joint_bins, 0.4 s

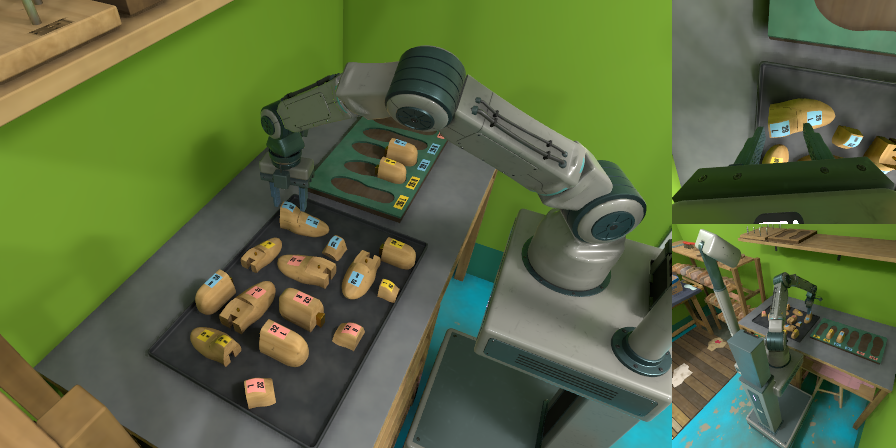R joints -27 53 -36 83 36 57 60, 652 60 75, -1 2 -100, -98 -19 0, 54. Torso joints 515. Base. Camera 202 727 802, 31 -63 -71, -90 -44 0

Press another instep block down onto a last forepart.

125 119 127 142 126 123 125 124 128 128 128 128
